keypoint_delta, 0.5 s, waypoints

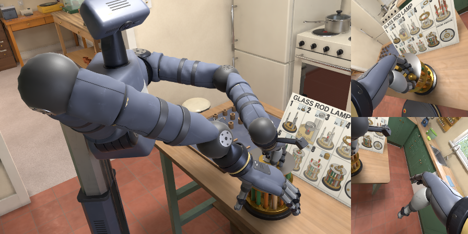R 142 552 541, 0 100 0, 100 0 -3, 96, tips 15 -12 123, 21 106 124, 4 106 125, -13 107 122, -28 104 102. L 248 685 827, 0 100 0, -52 0 -85, 29, tips 15 -25 124, 24 -69 125, 6 -69 125, -10 -40 66, -22 -40 59. Base. Camera 892, -5 49 87, 99 11 0

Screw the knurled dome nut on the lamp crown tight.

R500500500 L500500500506501508495501492t500495500i500505500m500505500r500500500l500500500 B500500500
